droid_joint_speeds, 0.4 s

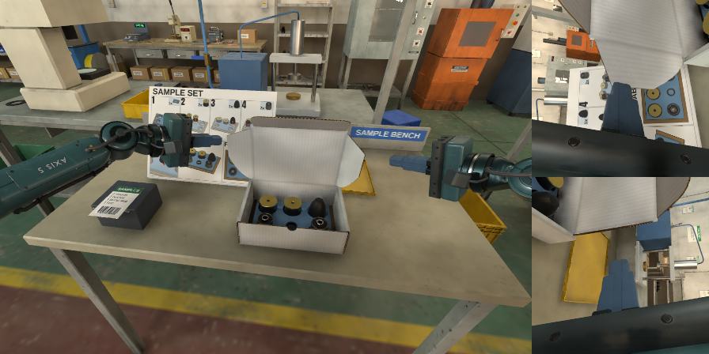R joints 67 65 -69 99 -68 22 -124, 595 -216 210, 68 67 -30, 21 21 95, 0. L joints 69 56 -68 87 -60 26 -134, 638 199 212, 65 -70 -28, -19 20 -96, 0. Torso joints 363. Base. Head 7 36. Camera 116 11 487, 81 10 -58, 12 -99 0

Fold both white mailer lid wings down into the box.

[0.00, 0.00, 0.00, 0.00, 0.00, 0.00, 0.00, 1.00, -0.03, -0.14, 0.06, -0.26, 0.06, 0.10, -0.16, 1.00, 0.000, 0.000, 0.000, 0.000, 0.00, 0.00]
